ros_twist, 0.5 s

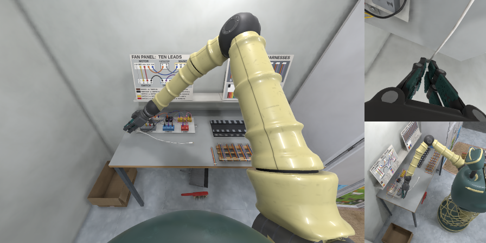R 758 120 118, 16 76 -63, -98 19 -2, 8. Base. Head -18 40. Camera 131 -27 638, 73 -24 -64, -31 -95 0

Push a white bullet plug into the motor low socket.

twist: {linear: {x: 0.084, y: -0.023, z: 0.028}, angular: {x: -0.61, y: 0.17, z: 0.46}}
gripper: {position: 0.000}
cmd_vel: {linear: {x: 0.000, y: 0.000}, angular: {z: 0.000}}
head: {pan: 0.00, tilt: 0.00}
